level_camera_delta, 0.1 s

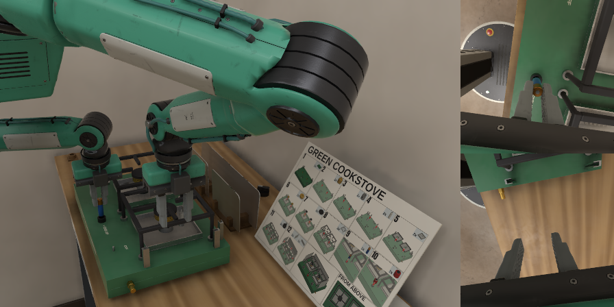R -96 485 731, 0 100 0, 90 0 45, 40. L -321 592 963, -8 99 15, 89 0 45, 13. Base. Camera 717, 1 42 91, 100 -3 0

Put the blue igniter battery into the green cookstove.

R500500500500500500500 L499502499500500500487 B500500500
